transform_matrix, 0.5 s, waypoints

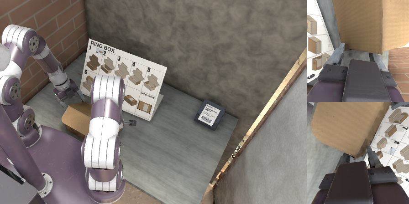R 331 -2 990, 35 38 -86, 61 60 52, 55. L 340 199 979, 5 -31 -95, -95 28 -14, 78. Base. Camera -202 -430 2056, 56 24 -79, 49 -87 9
right matrix: -0.711 0.610 0.349 0.331 0.703 0.599 0.384 -0.002 0.025 0.518 -0.855 0.990; gripper: 0.055
left matrix: -0.309 -0.950 0.048 0.340 -0.909 0.280 -0.309 0.199 0.280 -0.139 -0.950 0.979; gripper: 0.078
base: 0.000 0.000 0.000

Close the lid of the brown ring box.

right matrix: -0.752 0.573 0.325 0.332 0.658 0.669 0.345 -0.003 -0.020 0.474 -0.880 0.991; gripper: 0.054
left matrix: -0.120 -0.987 -0.104 0.325 -0.968 0.140 -0.207 0.205 0.219 0.076 -0.973 1.020; gripper: 0.089
